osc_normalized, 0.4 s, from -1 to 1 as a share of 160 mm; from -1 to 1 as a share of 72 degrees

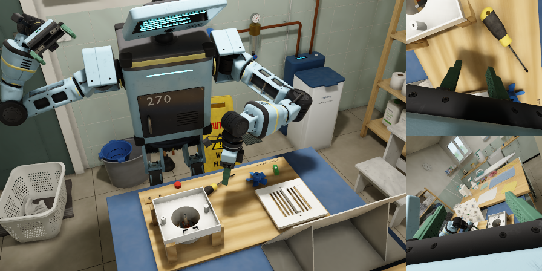R 213 -344 584, 89 45 -7, 38 -82 -44, 110. L 429 123 131, 11 -17 -98, -88 43 -17, 46. Base. Camera 1322 -148 988, -79 17 -59, 24 97 -3

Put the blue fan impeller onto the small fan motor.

[0.000, 0.000, 0.000, 0.000, 0.000, 0.000, -1.00, -0.302, 0.507, -0.076, -0.117, 0.042, 0.376, 0.17, 0.000, 0.000, 0.000]
